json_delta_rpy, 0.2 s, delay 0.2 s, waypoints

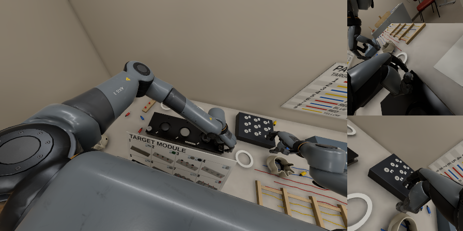R 451 -400 106, 0 1 -100, 100 2 0, 52, tips 17 12 124, 27 81 124, 6 81 125, -13 40 67. L 387 -173 59, 0 1 -100, 21 98 1, 23, tips 16 -20 123, 26 -74 125, 6 -44 75, -13 -40 66. Base. Head 17 57. Camera 117 20 687, 52 16 -84, 29 -96 0

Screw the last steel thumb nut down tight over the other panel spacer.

{"right": {"position": {"x": -0.1, "y": 0.4, "z": 0.1}, "rotation": {"roll": -0.1, "pitch": 0.0, "yaw": 0.0}, "thumb": {"thumb_x": 0.1, "thumb_y": 0.2, "thumb_z": 0.0}, "index": {"index_x": 0.0, "index_y": -0.3, "index_z": -0.2}, "middle": {"middle_x": 0.0, "middle_y": 0.1, "middle_z": 0.0}, "ring": {"ring_x": 0.0, "ring_y": 0.0, "ring_z": 0.3}}, "left": {"position": {"x": -0.2, "y": -0.2, "z": 0.8}, "rotation": {"roll": -0.3, "pitch": 0.0, "yaw": 10.4}, "thumb": {"thumb_x": 0.1, "thumb_y": 0.2, "thumb_z": 0.0}, "index": {"index_x": -0.4, "index_y": -0.2, "index_z": 0.0}, "middle": {"middle_x": 0.0, "middle_y": 0.0, "middle_z": 0.1}, "ring": {"ring_x": -0.2, "ring_y": 0.0, "ring_z": 0.1}}, "base": {"forward": 0.1, "left": 0.0, "turn_left": 0.0}, "head": {"pan": -0.6, "tilt": -0.2}}
